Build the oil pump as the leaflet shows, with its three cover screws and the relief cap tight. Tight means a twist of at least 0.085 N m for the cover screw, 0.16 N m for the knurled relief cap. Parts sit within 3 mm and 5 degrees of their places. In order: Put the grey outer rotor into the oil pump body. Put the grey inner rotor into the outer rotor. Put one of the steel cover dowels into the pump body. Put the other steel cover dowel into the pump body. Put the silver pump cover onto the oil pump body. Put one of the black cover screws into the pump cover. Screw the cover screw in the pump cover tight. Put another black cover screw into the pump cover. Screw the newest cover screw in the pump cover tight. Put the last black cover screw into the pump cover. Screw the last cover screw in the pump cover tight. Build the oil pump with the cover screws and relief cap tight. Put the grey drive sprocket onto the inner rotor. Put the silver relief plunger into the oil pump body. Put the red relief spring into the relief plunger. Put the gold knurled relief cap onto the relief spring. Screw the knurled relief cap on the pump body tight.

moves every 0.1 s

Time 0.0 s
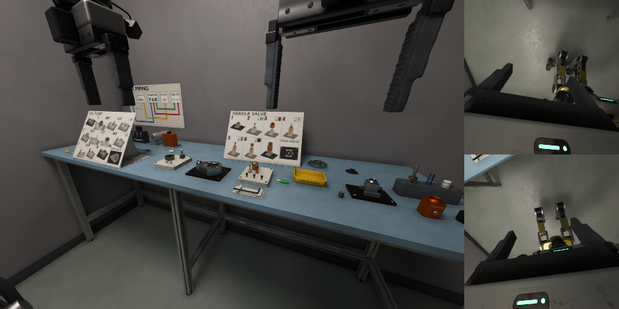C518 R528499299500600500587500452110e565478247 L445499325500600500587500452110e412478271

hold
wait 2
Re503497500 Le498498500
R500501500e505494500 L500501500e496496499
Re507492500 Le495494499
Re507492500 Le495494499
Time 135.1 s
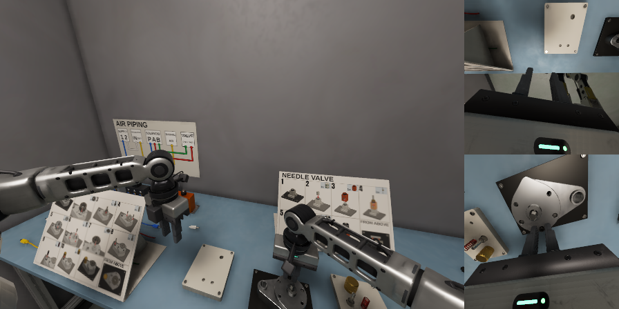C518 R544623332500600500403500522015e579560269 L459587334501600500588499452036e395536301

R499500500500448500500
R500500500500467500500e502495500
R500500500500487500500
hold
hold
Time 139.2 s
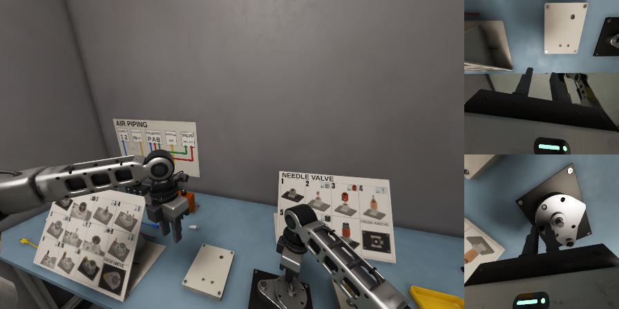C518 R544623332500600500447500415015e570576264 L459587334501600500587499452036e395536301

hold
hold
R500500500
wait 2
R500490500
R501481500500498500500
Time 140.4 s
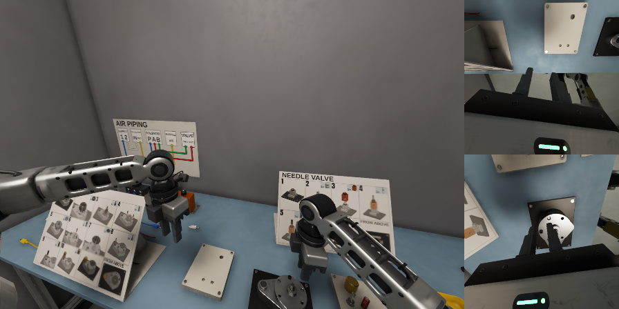C518 R553613327500600501492501400022e581573262 L459587334501600500587499452036e395536301

R530501485500452500500
R529501484499452500500
R528501484499452500500
R528501485500452500500
R529501485500452500500
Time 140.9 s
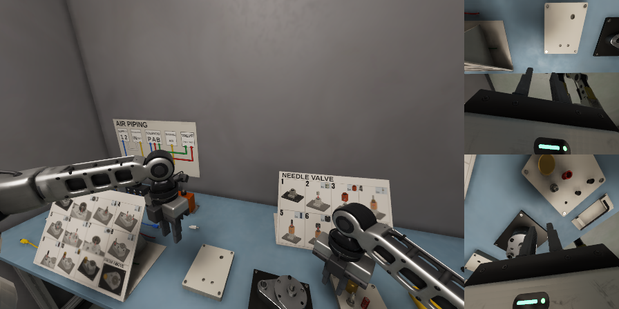C518 R568613319500600500572501431022e596571253 L459587334501600500588499452036e395536301

R529500484500452500500
R528501485500452500500e524488482
R529503485500452500500e522489481
R529505485500453500500
R525515486500457500500
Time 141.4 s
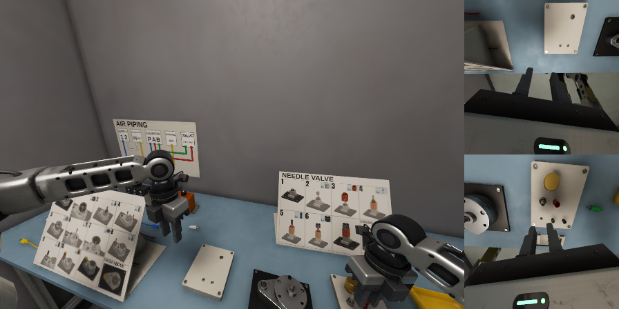C518 R584614311499600501599501512022e608566243 L459587334501600500588499452036e395536301

R520524489500465500500
R512525494500479500500
R505520498500491499500
R501511500
hold
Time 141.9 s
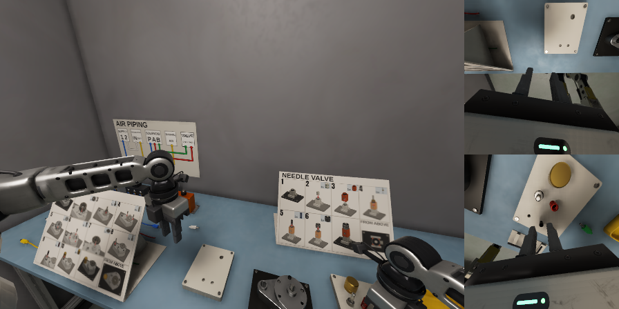C518 R590625308500600500589500545022e610569239 L459587334501600500588499452036e395536301

R500500500
hold
R500501500
R500507499500502500500
R499513499500503500500
R499515499
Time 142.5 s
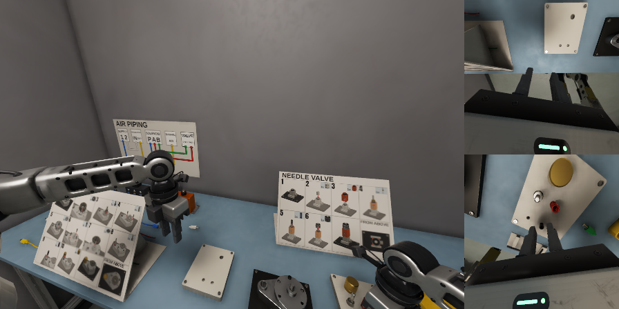C518 R589628308500600500590500543022e609570238 L459587334501600500588499452036e395536301

R499513499
R500508500
R500504500
hold
hold
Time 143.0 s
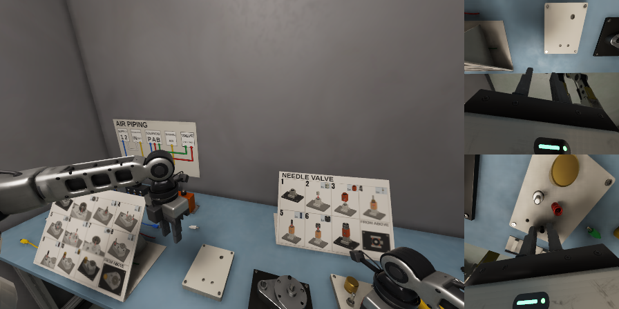C518 R589632308500600500590500543022e608572238 L459587334501600500587499452036e395536301

R500500500500500500479
hold
hold
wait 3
R500490500
R500480500
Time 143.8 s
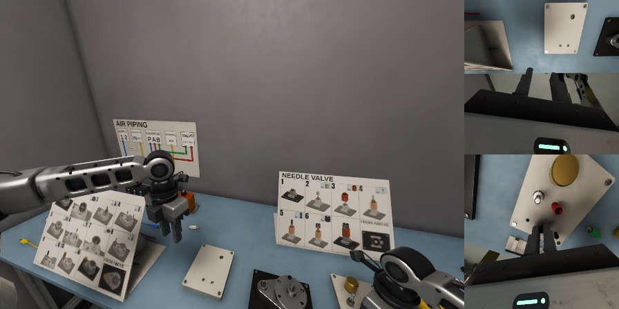C518 R589630307500600500590500543009e609571238 L459587334501600500588499452036e395536301

R499472501500497500500
R496468502499493500500
R489467503500483500500
R480469505500471500500e501483512
R475476505500462500500
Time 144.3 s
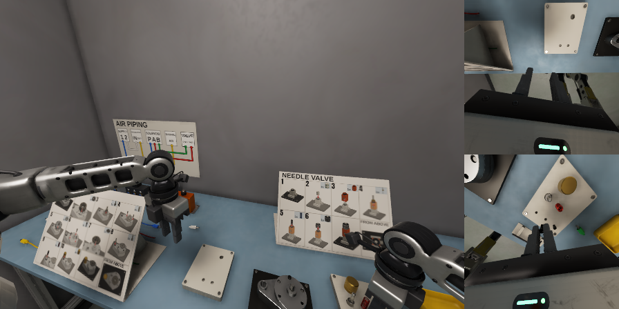C518 R585614309500600501577500564009e610564241 L459587334500600500588500452036e394536301

R472483506500456500500
R470491507500453500500
R469496507500453500500
R469499507500453500500
R470500507500453500500
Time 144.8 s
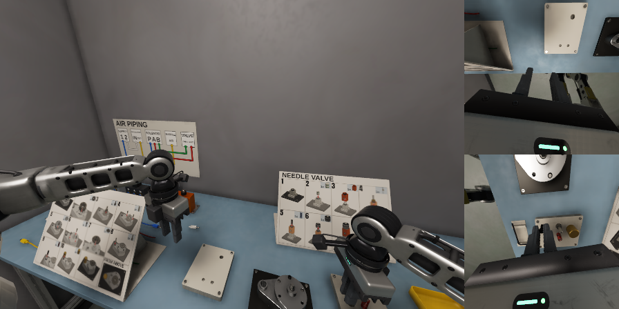C518 R569609312500600500503500600009e605560250 L459587334501600500588500452036e395536301

R470500507500453500500
R470500507500453500500
R470499508500453500500
R470499508500453501500
R469499507500452501500e483491517
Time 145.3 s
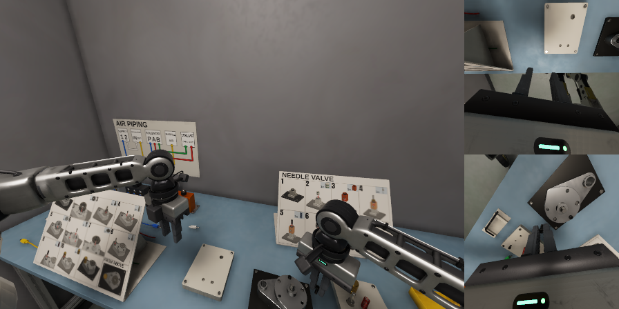C518 R553609316500600499425500566009e597558259 L459587334500600500588500452036e395536301

R470500507501452500500
R470500507501453500500
R471502506500454500500
R473510506500458500500
R478519505501465500500
